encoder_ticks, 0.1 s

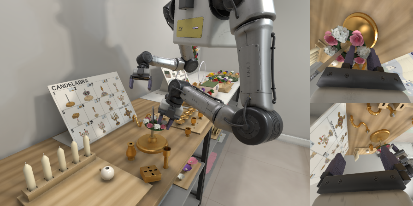R joints -38 23 12 140 52 -79 -49, 222 -255 201, 28 49 -82, -86 50 0, 94. L joints 3 27 -74 125 -7 -87 143, 195 40 107, 32 -13 -94, -86 37 -35, 34. Torso joints 535. Base. Camera 484 715 473, -32 -88 -34, -94 33 2
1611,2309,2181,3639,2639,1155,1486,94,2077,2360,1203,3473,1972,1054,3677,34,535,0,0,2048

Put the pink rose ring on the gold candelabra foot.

1611,2309,2181,3640,2640,1154,1487,94,2082,2360,1194,3434,1972,1091,3690,28,534,0,0,2048
